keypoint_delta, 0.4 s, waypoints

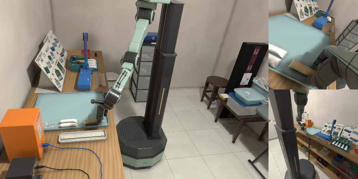R -153 807 993, -22 96 -16, -19 12 98, 14, tips 19 33 149, 20 79 150, 8 53 89, -13 48 79. Base. Camera 836, 5 50 87, 100 -9 0

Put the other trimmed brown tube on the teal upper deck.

R503472500498500500498500500t500500500i500501500m500500500r500500499 B500500500
